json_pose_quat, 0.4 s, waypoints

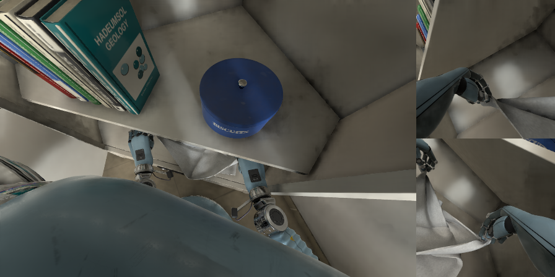R 440 -45 392, 33 15 -93, 79 51 35, 0, tips 16 88 123, 25 93 126, 7 101 127, -11 93 122, -28 96 107. L 400 347 381, 56 25 -79, -63 -50 -60, 0, tips 16 -87 123, 25 -100 127, 6 -101 127, -11 -99 123, -27 -101 106. Camera 267 21 953, 33 13 -93, 37 -93 0
{"right": {"position": [0.440, -0.045, 0.392], "rotation": [0.110, 0.475, 0.861, 0.145], "gripper": 0.000, "thumb": [0.016, 0.088, 0.123], "index": [0.025, 0.093, 0.126], "middle": [0.007, 0.101, 0.127], "ring": [-0.011, 0.093, 0.122], "little": [-0.028, 0.096, 0.107]}, "left": {"position": [0.400, 0.347, 0.381], "rotation": [0.252, -0.842, 0.432, -0.203], "gripper": 0.000, "thumb": [0.016, -0.087, 0.123], "index": [0.025, -0.100, 0.127], "middle": [0.006, -0.101, 0.127], "ring": [-0.011, -0.099, 0.123], "little": [-0.027, -0.101, 0.106]}}

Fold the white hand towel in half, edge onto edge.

{"right": {"position": [0.413, -0.056, 0.408], "rotation": [0.133, 0.447, 0.858, 0.216], "thumb": [0.018, 0.103, 0.115], "index": [0.023, 0.083, 0.122], "middle": [0.006, 0.091, 0.124], "little": [-0.028, 0.095, 0.106]}, "left": {"position": [0.373, 0.359, 0.401], "rotation": [0.302, -0.837, 0.426, -0.166], "thumb": [0.018, -0.098, 0.117], "index": [0.023, -0.090, 0.123], "middle": [0.006, -0.095, 0.125], "little": [-0.027, -0.102, 0.106]}}
